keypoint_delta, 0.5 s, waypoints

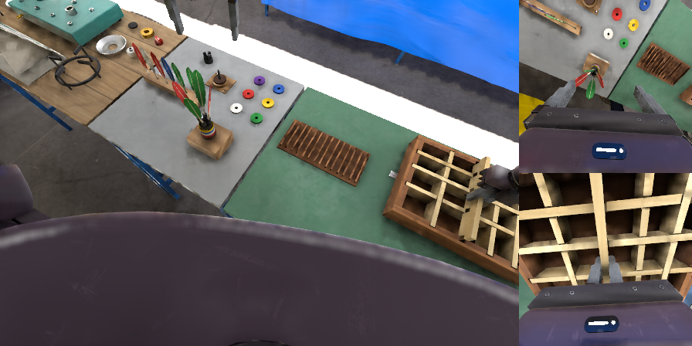R 603 592 198, 0 100 0, 86 0 -52, 12. L -112 295 472, 0 100 0, 99 0 -17, 110. Base. Camera 660, 0 91 42, 100 0 0

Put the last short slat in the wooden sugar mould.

R500508499510500496490500508 L500500500499500501499501501 B500500500
